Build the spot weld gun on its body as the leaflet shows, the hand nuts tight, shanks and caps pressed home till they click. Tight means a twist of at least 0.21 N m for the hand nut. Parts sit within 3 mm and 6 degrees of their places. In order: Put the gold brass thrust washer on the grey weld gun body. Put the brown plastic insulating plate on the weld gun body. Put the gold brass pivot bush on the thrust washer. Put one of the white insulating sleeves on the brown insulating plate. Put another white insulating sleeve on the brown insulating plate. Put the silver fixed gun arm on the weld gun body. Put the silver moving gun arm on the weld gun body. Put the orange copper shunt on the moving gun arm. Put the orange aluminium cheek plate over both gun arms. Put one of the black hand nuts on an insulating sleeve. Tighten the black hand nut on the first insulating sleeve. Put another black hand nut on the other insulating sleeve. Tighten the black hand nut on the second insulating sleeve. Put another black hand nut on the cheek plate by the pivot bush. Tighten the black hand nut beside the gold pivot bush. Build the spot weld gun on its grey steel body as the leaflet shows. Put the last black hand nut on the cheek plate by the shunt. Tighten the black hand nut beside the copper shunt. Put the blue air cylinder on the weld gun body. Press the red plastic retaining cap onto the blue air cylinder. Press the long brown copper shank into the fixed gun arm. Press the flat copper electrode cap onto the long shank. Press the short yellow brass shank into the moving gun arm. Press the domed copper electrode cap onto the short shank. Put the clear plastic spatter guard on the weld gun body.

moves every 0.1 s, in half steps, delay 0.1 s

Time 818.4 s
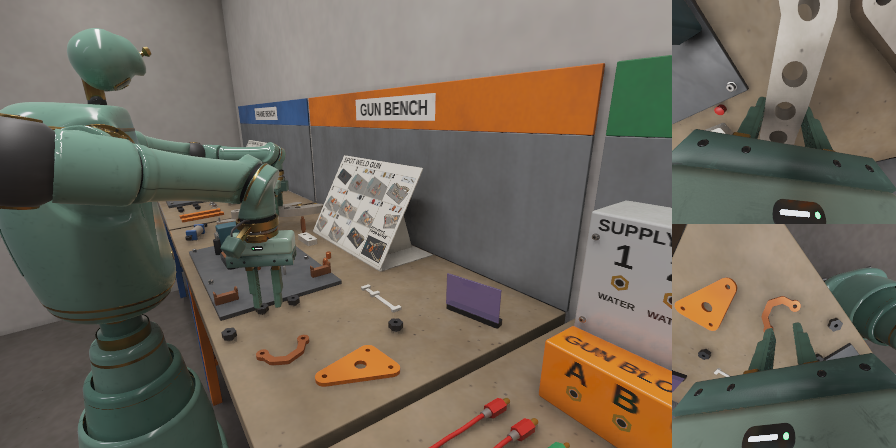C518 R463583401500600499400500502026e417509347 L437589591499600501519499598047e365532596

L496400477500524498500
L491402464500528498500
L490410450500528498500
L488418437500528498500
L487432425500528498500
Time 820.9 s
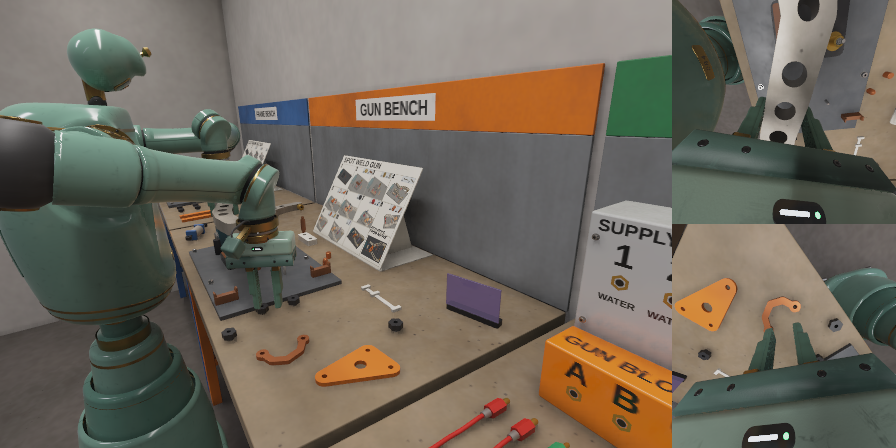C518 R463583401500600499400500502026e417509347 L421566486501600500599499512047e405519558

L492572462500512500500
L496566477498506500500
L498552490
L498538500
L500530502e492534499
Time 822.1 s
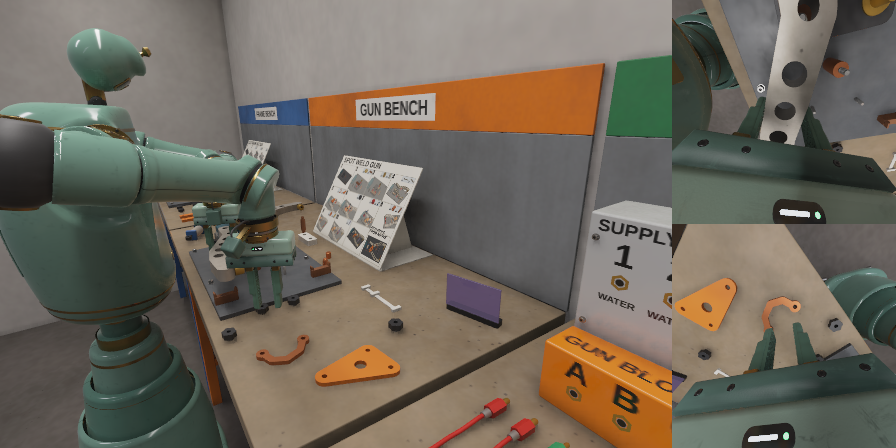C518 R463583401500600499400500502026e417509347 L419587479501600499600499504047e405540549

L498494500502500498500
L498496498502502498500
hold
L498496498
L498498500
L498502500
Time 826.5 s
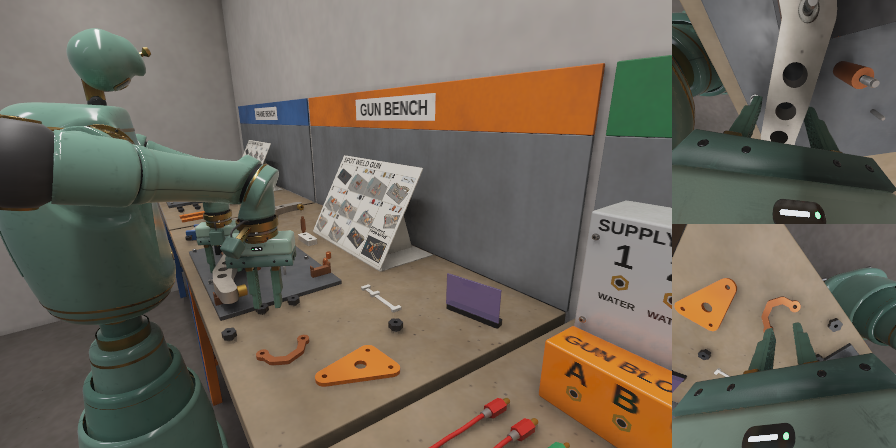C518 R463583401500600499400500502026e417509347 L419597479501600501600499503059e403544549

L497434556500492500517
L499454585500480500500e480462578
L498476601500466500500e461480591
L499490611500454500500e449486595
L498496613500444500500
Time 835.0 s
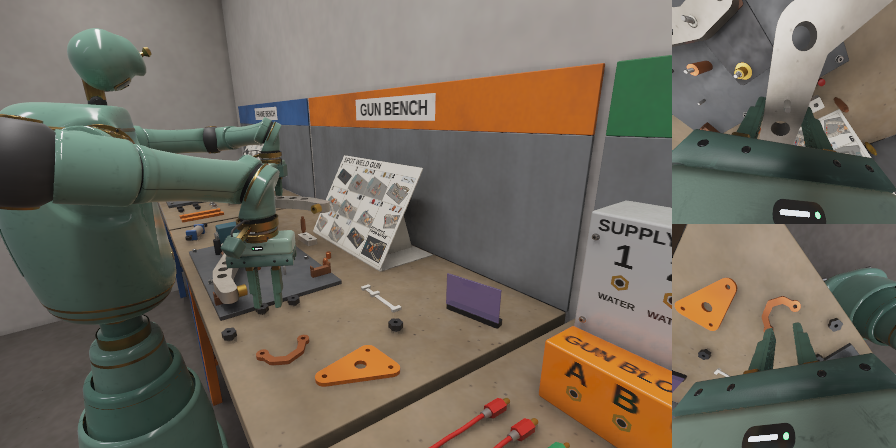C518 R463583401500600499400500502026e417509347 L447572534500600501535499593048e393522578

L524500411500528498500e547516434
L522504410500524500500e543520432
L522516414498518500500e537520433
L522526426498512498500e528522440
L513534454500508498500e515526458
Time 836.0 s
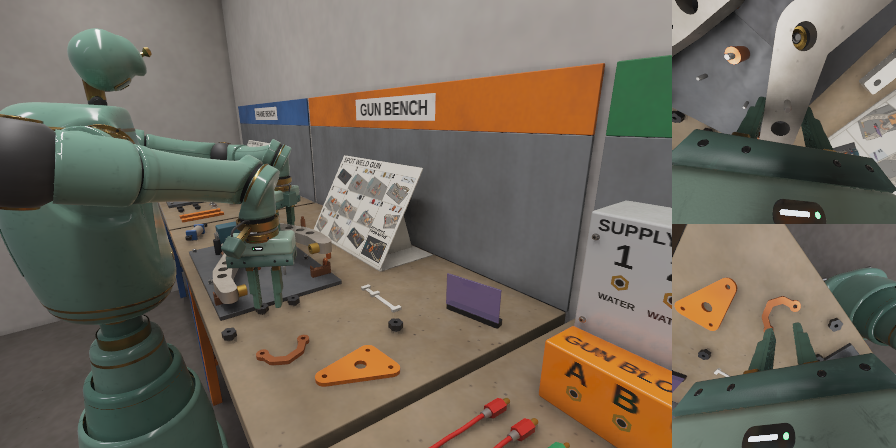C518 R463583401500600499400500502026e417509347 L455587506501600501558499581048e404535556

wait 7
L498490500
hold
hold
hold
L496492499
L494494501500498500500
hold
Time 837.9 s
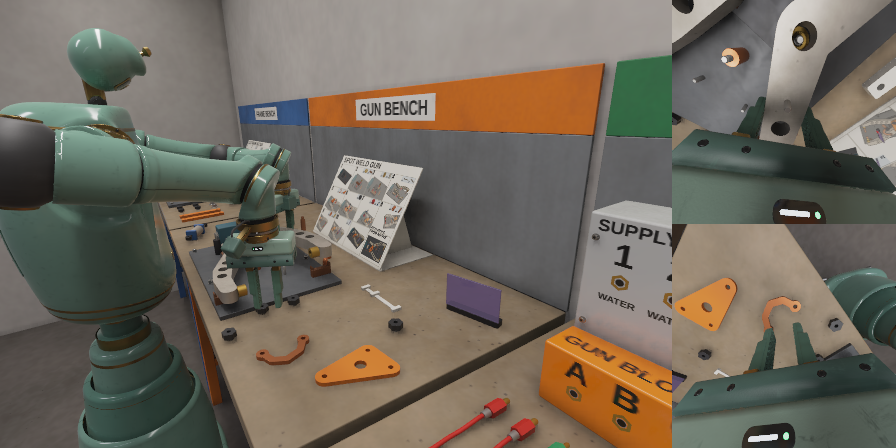C518 R463583401500600499400500502026e417509347 L455589506501600501557498582048e403536557

L498502498
L498500498
L498500500
L498502502
L498502502
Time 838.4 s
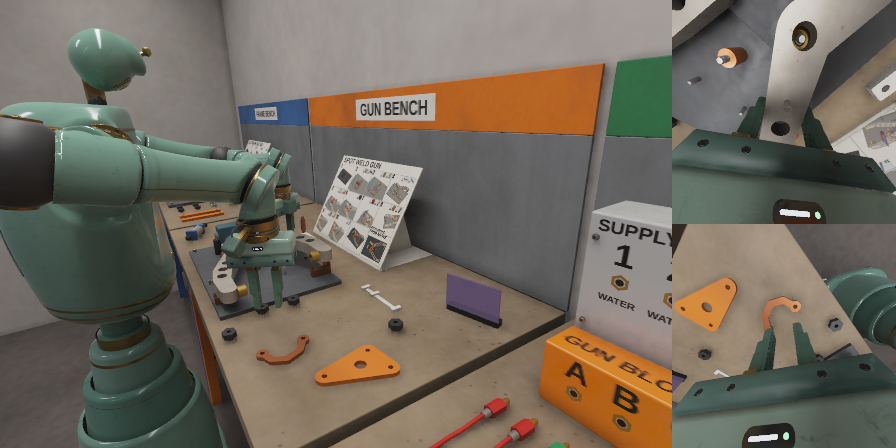C518 R463583401500600499400500502026e417509347 L455592506501600501557498582048e403538556

L498502500
L498500500
L498502500
L498504500
L498506500
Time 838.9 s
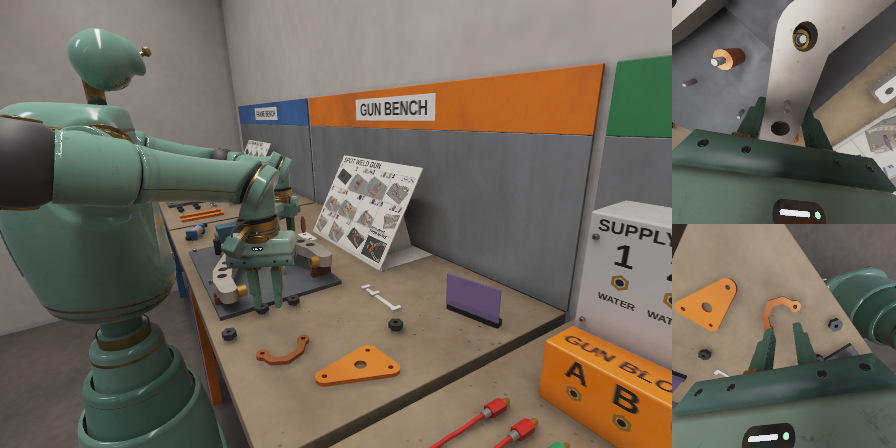C518 R463583401500600499400500502026e417509347 L455594506501600502557498582047e403539556

L498506500
L496506499
L496508499
L498492500500500500500
hold
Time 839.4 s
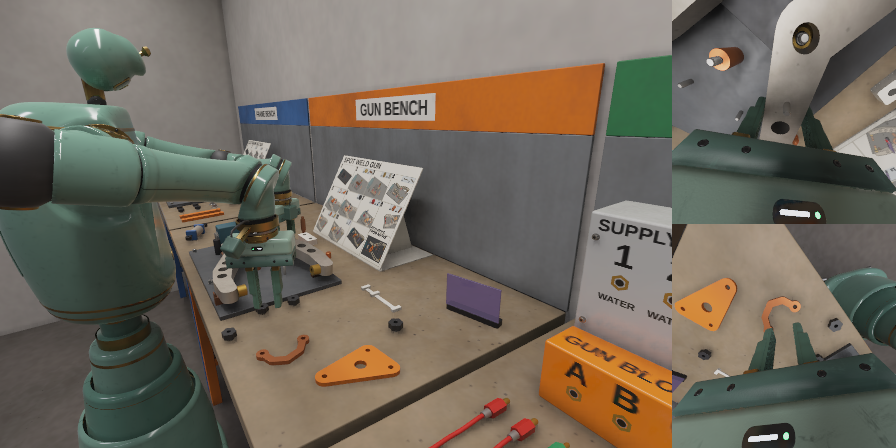C518 R463583401500600499400500502026e417509347 L455595506501600501557498582048e402540555

hold
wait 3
L496492499
hold
hold
L496490499498500498500
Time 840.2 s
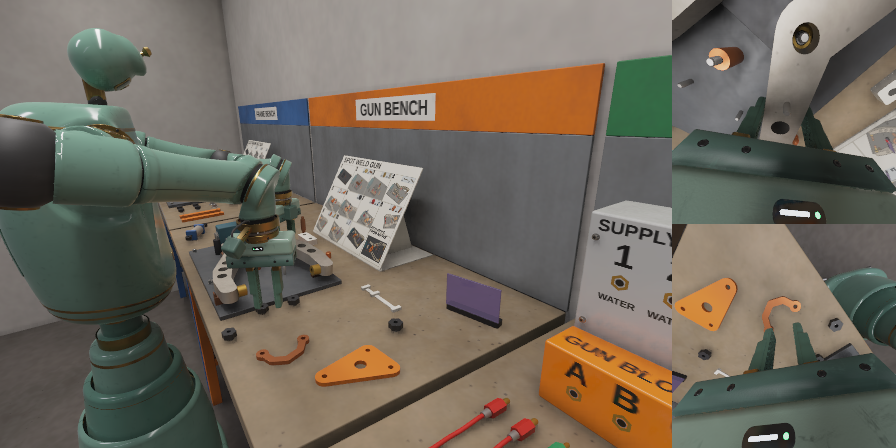C518 R463583401500600499400500502026e417509347 L455595506501600502557498582048e402540555

L496486499497500495500
L496484499495500493500
L498484500495500491500
L500482502495500491500
L500482500495500493500
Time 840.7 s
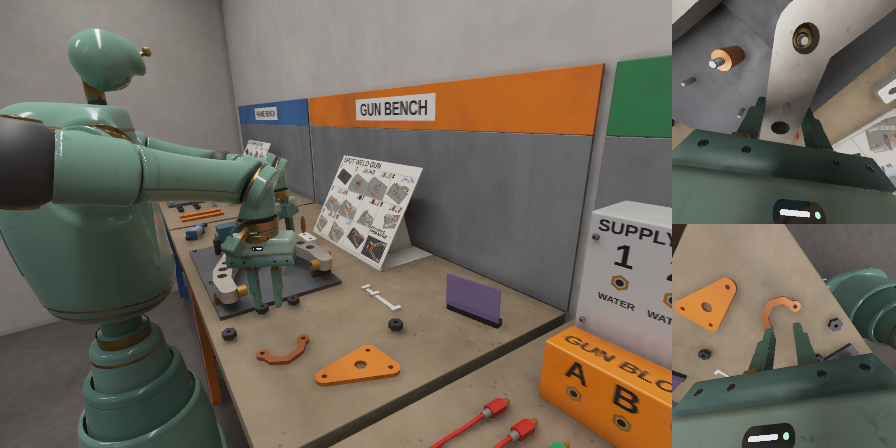C518 R463583401500600499400500502026e417509347 L455594506508600497557498582048e400541559

L498484500495500495500
L498486500497500495500
L500488500
hold
hold
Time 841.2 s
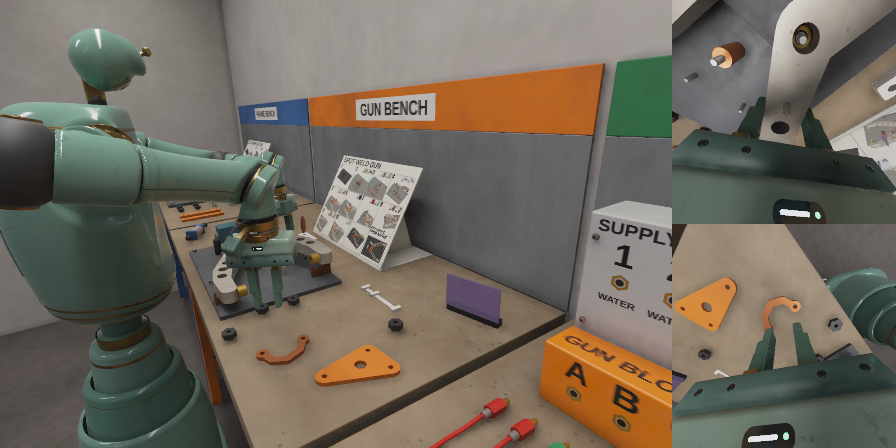C518 R463583401500600499400500502026e417509347 L455592506511599495557498582048e399541561

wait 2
L498490500
L498488500
L500486500500500498500
hold
L500490498
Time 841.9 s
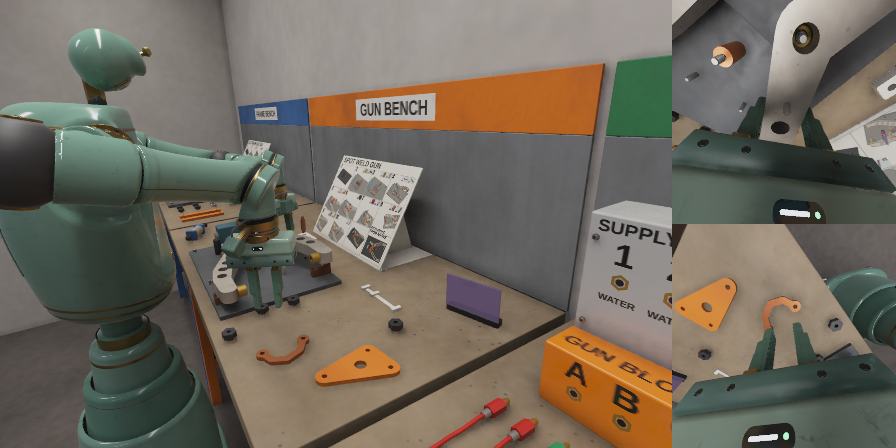C518 R463583401500600499400500502026e417509347 L455592506511599495557498582048e399541561

L498492498500500498500
L498494500
L498498500
L498502500
L496502499
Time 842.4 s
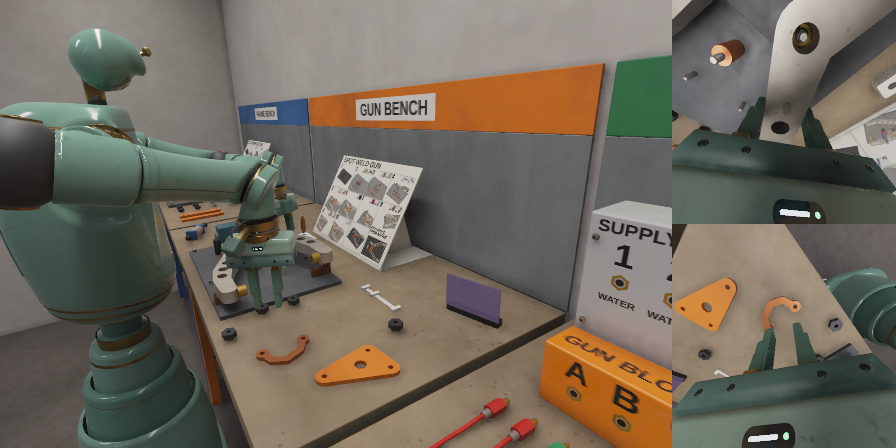C518 R463583401500600499400500502026e417509347 L455593506512599495557498582048e399542561

L498502500
L498502500
L498502500
L498504500
L498504500
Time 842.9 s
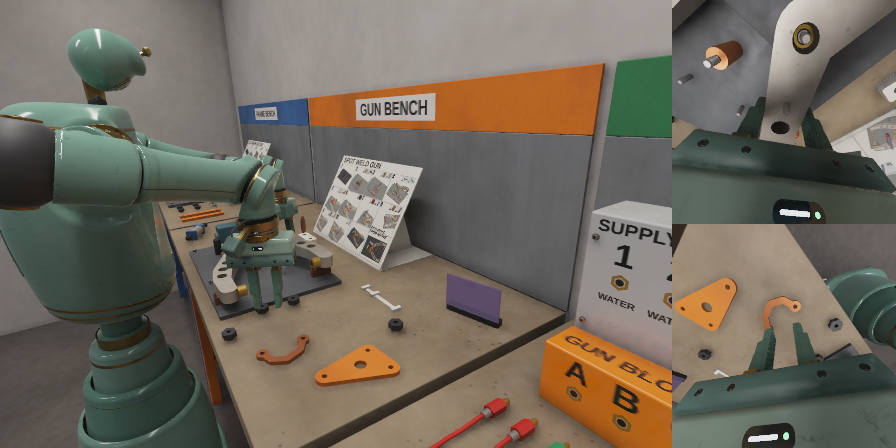C518 R463583401500600499400500502026e417509347 L455595505512599495557498582048e399543561

L496502499
L498502500
L498502500
L498502500
L498502500
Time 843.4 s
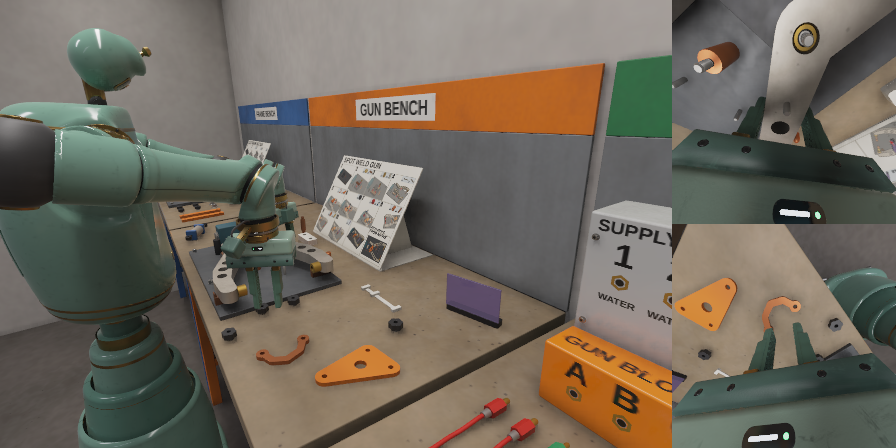C518 R463583401500600499400500502026e417509347 L455599505512599495557498582048e398545560

L498502502
L498502500
L498502500
hold
hold
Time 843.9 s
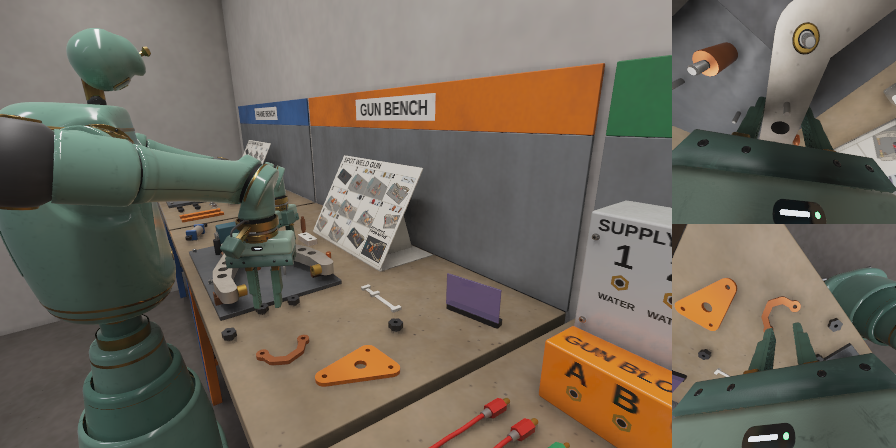C518 R463583401500600499400500502026e417509347 L455600505511599494557498582048e398546560

L500492500500500500500
hold
hold
L498492500
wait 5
L498498500500500500514
L498498500500500500511
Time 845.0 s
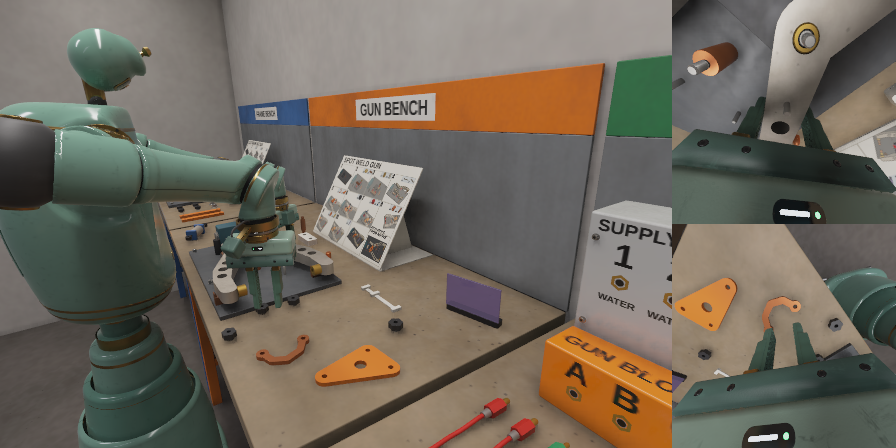C518 R463583401500600499400500502026e417509347 L455600505511599494557499582058e398546560

hold
hold
hold
hold
R510510498500516500512 L498480502500500498500
R523522496500534500500 L493458505
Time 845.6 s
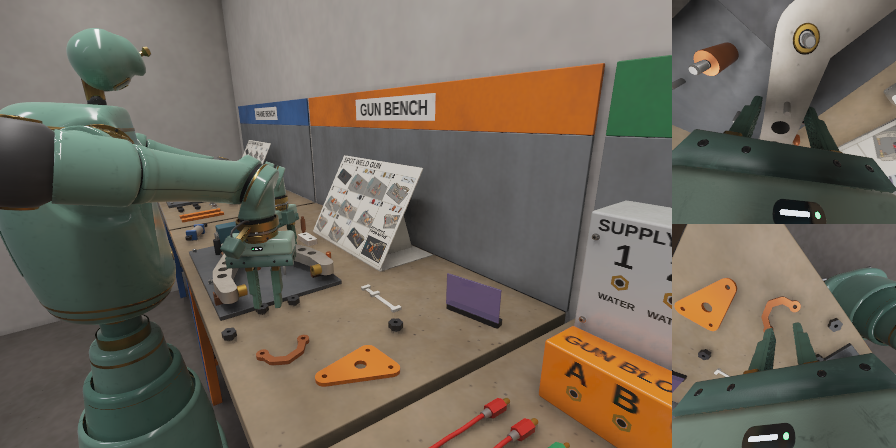C518 R463583401500600499400500504030e418509347 L455600505511599494557499582059e398545560

R529530496500550500500 L479440517
R529532496500562500500 L462434535
R527534498500566498500 L441446553
R520536499500562498500 L424466569
R512536500500544500500 L419482576
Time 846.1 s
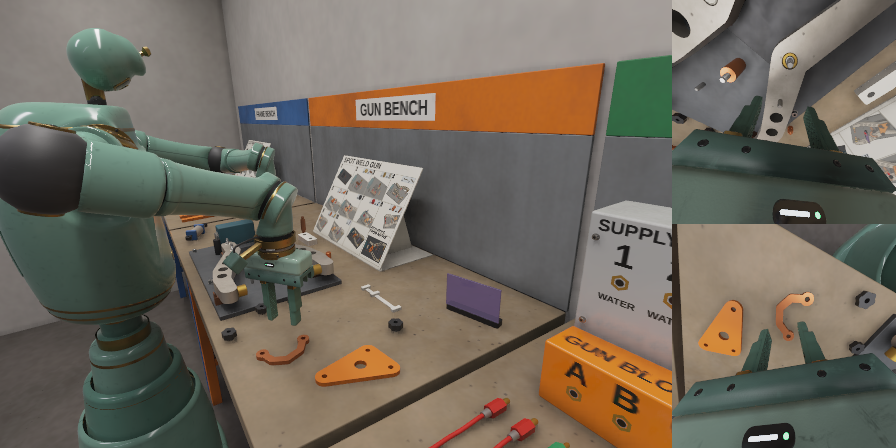C518 R470591400500600500412500548038e423512349 L448586512513599494556497582059e395537571

R506534499500524500500 L419490578e425496577
R502534498500510498500 L417494576e418498572
R500530500 L415494576e411494567
R498518500 L415492576e405490562
L417492576e398490555
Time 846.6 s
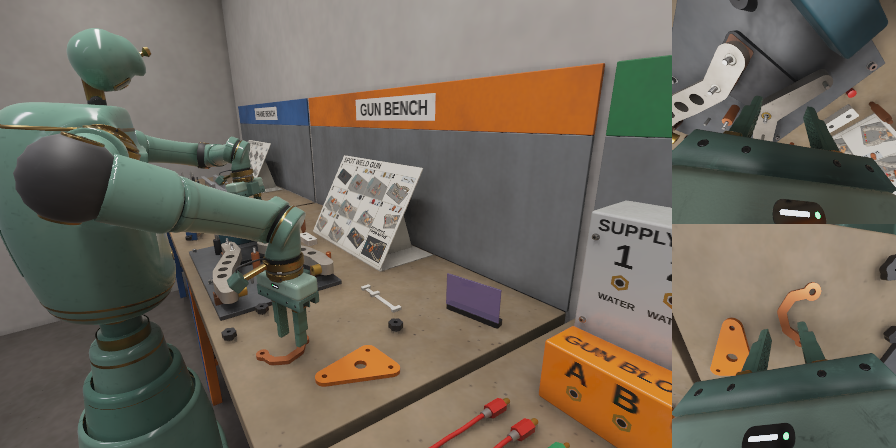C518 R472601399500600500425500566038e427515351 L426583532513599494557498582059e373535591

L417492578
R500498500 L415492578
L415496578
L415500578
L417498578
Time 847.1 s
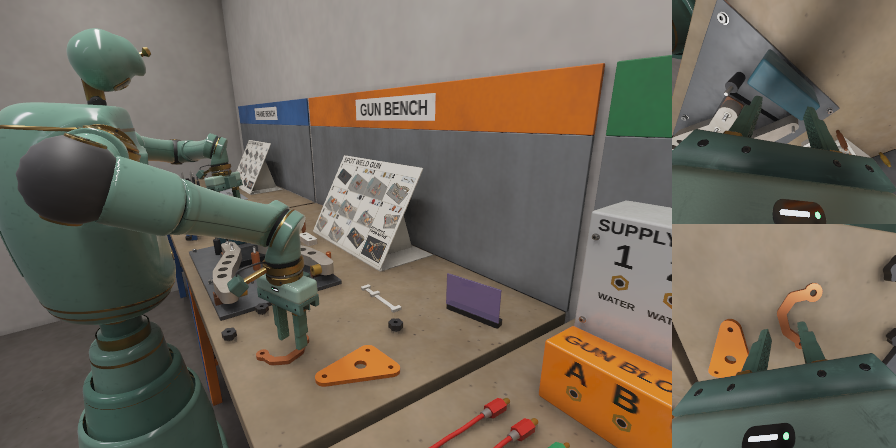C518 R472602399500600500425500566038e427515351 L401581555513599494557498582059e335530604

L417496576
L417496578
L421494577
L435494565
L452496545
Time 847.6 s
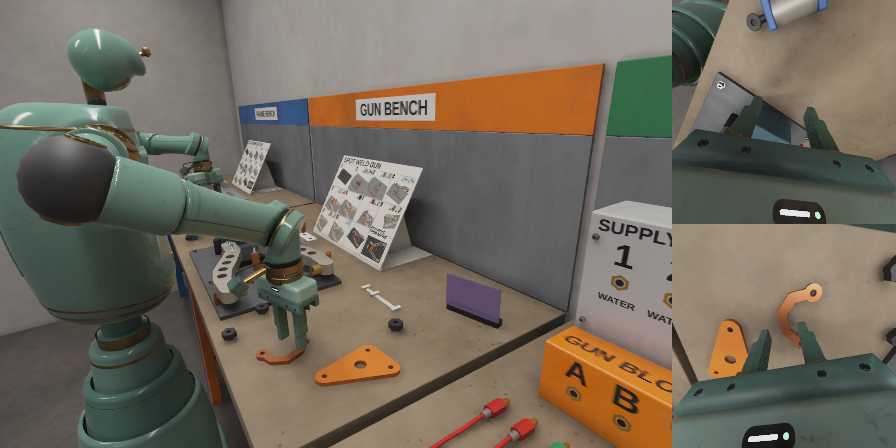C518 R472602399500600500425500566038e427515351 L380580575512599494557498582059e303518599

L474498524
hold
hold
hold
hold
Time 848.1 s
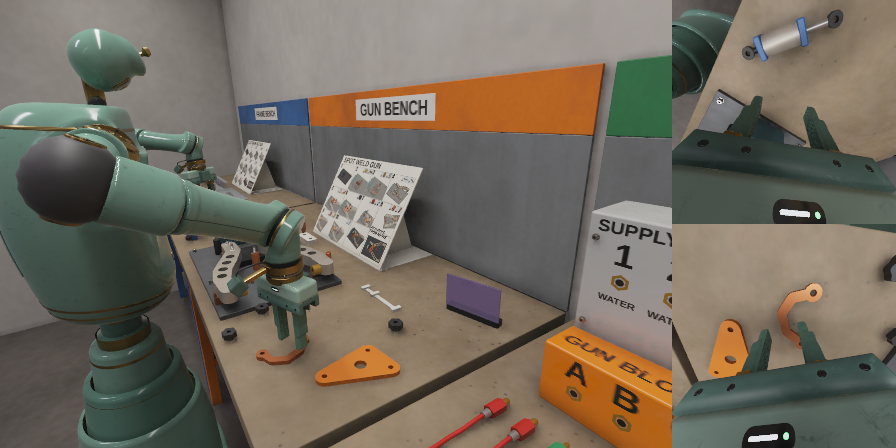C518 R472602399500600500425500566038e427515351 L375580579512599494557498582059e298516597

hold
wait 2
R500512500500500502500 L500500500
R500524500500498502500
R500530500
R498528500
